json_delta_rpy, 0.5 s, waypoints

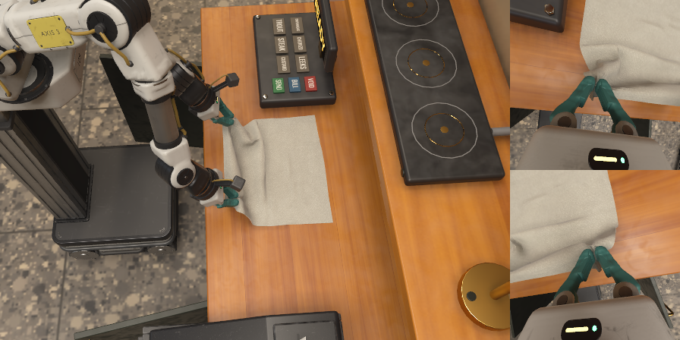R 467 -375 964, 54 0 -84, 0 -100 0, 2. L 466 -162 965, 54 -4 -84, -7 -100 1, 2. Camera 492 -832 2013, 3 45 -89, 100 -7 0

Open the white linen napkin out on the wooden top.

{"right": {"position": {"x": -38.6, "y": 0.5, "z": -45.0}, "rotation": {"roll": -0.2, "pitch": 5.5, "yaw": 0.0}, "grip": 0.07}, "left": {"position": {"x": -37.9, "y": 0.3, "z": -45.1}, "rotation": {"roll": 0.6, "pitch": 5.2, "yaw": 3.7}, "grip": 0.06}}
